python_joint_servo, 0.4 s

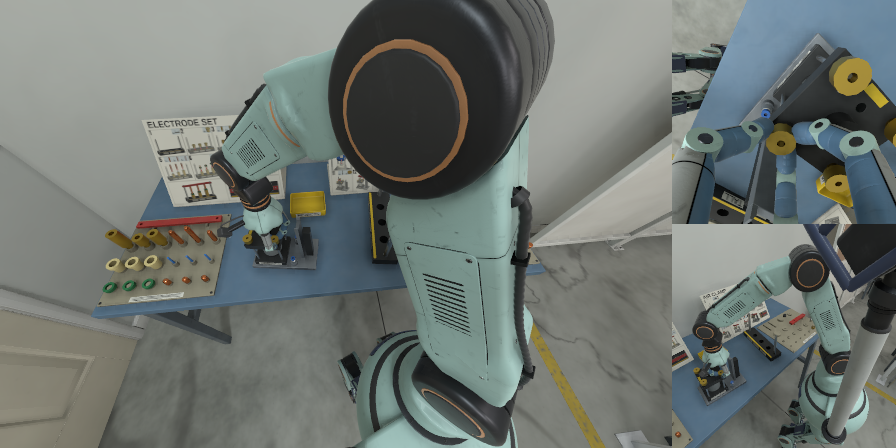R joints -27 17 107 -4 50 45, 398 204 1007, -1 0 -100, 96 -27 -1, 17, tips 0 -18 146, 12 9 145, -13 10 146. Torso joints 280. Base. Head -24 54. Camera 39 180 1520, 53 -24 -81, -41 -91 0
arm.servo_j([-0.469, 0.290, 1.870, -0.074, 0.873, 0.782])
arm.gripper.move(0.017)
arm.move_thumb(0.000, -0.018, 0.146)
arm.move_index(0.012, 0.009, 0.145)
arm.move_middle(-0.013, 0.010, 0.146)
torso.move(0.280)
base.move(0.000, 0.000, 0.000)
head.move(-0.419, 0.948)

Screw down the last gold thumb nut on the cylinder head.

arm.servo_j([-0.472, 0.281, 1.881, -0.071, 0.865, 0.395])
arm.gripper.move(0.022)
arm.move_thumb(0.000, -0.023, 0.146)
arm.move_index(0.014, 0.011, 0.145)
arm.move_middle(-0.016, 0.012, 0.146)
